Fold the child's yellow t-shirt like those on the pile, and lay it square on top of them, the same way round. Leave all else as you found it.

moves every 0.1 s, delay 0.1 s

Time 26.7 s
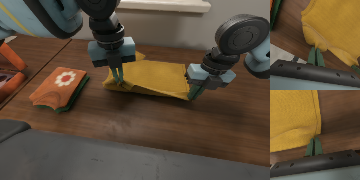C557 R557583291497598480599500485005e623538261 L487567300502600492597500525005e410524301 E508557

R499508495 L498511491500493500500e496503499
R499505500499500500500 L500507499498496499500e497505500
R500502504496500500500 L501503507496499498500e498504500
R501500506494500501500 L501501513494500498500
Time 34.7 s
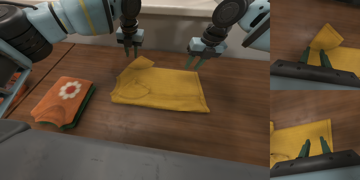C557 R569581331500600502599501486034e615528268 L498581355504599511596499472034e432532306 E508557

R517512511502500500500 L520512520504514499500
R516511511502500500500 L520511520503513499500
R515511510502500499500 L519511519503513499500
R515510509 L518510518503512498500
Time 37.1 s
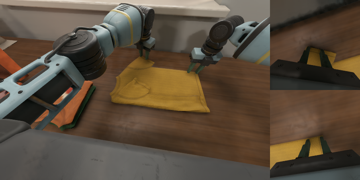C557 R582596339501600504599500486034e615535269 L516595372510599512576500435034e468541300 E508557

R500502500 L500501501
R500503500 L500503501
R500504500 L501504500
R500504500 L501503500
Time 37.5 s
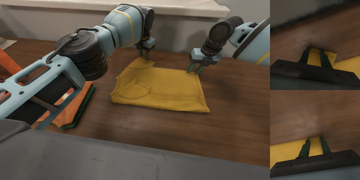C557 R582597339501600504599500486034e615535269 L516596372510599512576500435034e469541300 E508557

R500504500 L501503500
L501504501
hold
hold
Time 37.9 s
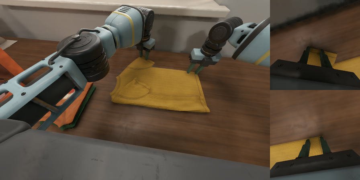C557 R582597340501600504599500486034e615536269 L516597372510599512576500435034e471542299 E508557

L500504500
hold
hold
hold
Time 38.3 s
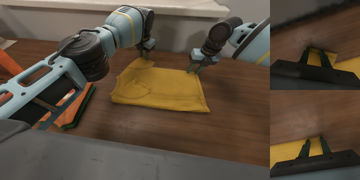C557 R582597340501600504599500486034e615535269 L516596372510599512576500435034e470542300 E508557

hold
R500504500500500500495 L501504500500500500495
R499504500
R499504501499500500495 L501504500499500501494
R498504501
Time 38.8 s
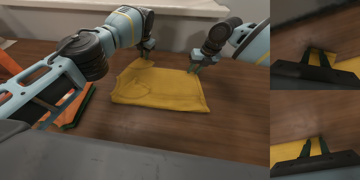C557 R581597340501600504599499486024e615535269 L516596372510599512576500435024e470542300 E508557

R498504500500500501495 L501504499500500500495
R497504500 L501504500
R498504500500500500494 L500505500500500500495
R498504501 L501504500
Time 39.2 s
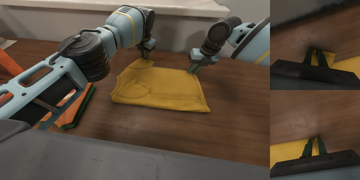C557 R581597340501600504599500486014e615536269 L517596372510599512576500435014e471542299 E508557

R498504501500500500496 L501504500500500500495
R497504500
R498504500500500500497 L500504500499500500497
R498504501
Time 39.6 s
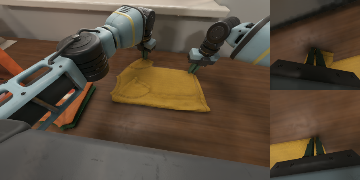C557 R580597340501600504599499486004e615536270 L517596371510599512576500435004e471542299 E508557

R498504501 L501505499
hold
R499504500 L501504500
hold
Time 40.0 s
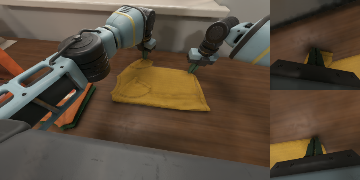C557 R579597340501600504599499485004e614536270 L517596371510599512576500435004e471542299 E508557

hold
L500504500500500500500
hold
hold
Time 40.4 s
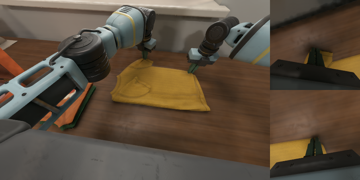C557 R579597340501600504599499485004e614536270 L517596371510599512576500435004e471542299 E508557

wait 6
L500505500
hold
L500504500
hold
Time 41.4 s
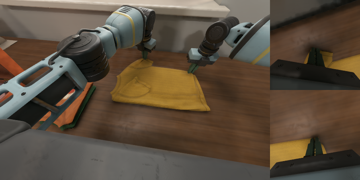C557 R579597340501600504599499485004e614536270 L517596371510599512576500435004e470542300 E508557

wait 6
L500505500
R500505500
L500504500
R500504500
hold
hold
hold
hold
L501505500
hold
L500504500
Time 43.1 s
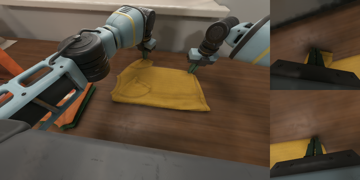C557 R579597340501600504599499485004e614536270 L517596371510599512576500435004e471542299 E508557

hold
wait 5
L500505500
hold
hold
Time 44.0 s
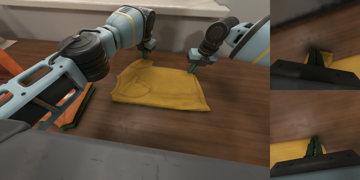C557 R579597340501600504599499485004e614536270 L517596371510599512576500435004e470542300 E508557

L500504500
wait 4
L500505500
hold
hold
L500504500
hold
hold
R500502500 L500498499500500500500
R500500500500500501500 L500491498
R500498499501500501500 L499485498501500499500
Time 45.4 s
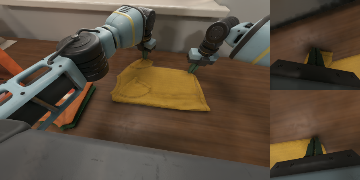C557 R579597340501600504599500486004e614535270 L517595371510599512576500435004e467541301 E508557

R500495498503500500500 L500481496502500498500
R499493498504500500500 L498479493503500498500
R499493497504500500500 L498479490503500498500
R500493496504500499500 L498478487503500497500
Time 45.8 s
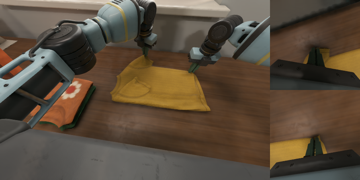C557 R579595339501600508599501485004e616535268 L517588369512598515576501435004e458538304 E508557

R500492496505500499500 L498478484503500497500
R499491495506500499500 L497479482503499496500e471488504
R499491493506500499500 L498480481503499496500
R499492492506500499500 L497481477504500496500
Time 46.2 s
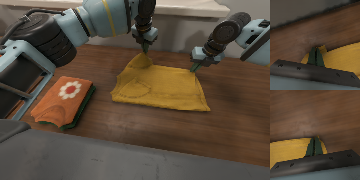C557 R579591337502599516599500485004e620533264 L516579362517596521577500436004e444534306 E508557

R499493491507500499500 L495483474505500496500
R499493490508500499500 L494486472505500496500
R499493490508500499500 L495489470505500495500
R499495490508500499500 L495492468505500495500
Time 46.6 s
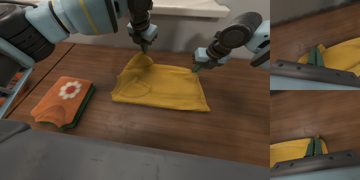C557 R578588333504596526599500485004e625532259 L514571351523593528577501436004e431531306 E508557

R499496490508500499500 L495495468505500496500e476495496
R499497490508500499500 L496498469505500496500
R499498490508500499500e508497488 L496501469505499495500
R499500491507500499500 L496505472505499496500
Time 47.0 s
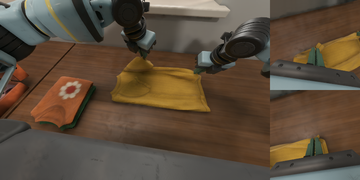C557 R577586328506592540599500485004e630531252 L511568335530588537578500437004e418530304 E508557

R499501491507500499500 L495508475505500496500
R500503492507500499500 L496511477504500496500
R500503492506500499500 L498513479504500497500
R499503493505500499500 L498514482504500497500
